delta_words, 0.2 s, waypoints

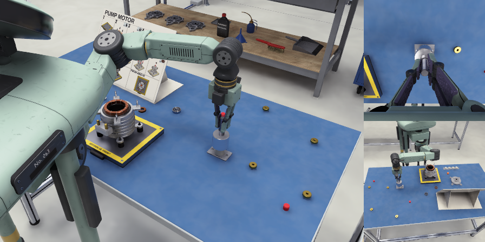R 124 668 859, 0 100 0, 82 0 -57, 13. Base. Camera 796, 0 61 79, 100 0 0

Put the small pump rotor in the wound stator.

R up 9 tipaway 0 close 13 B500500500
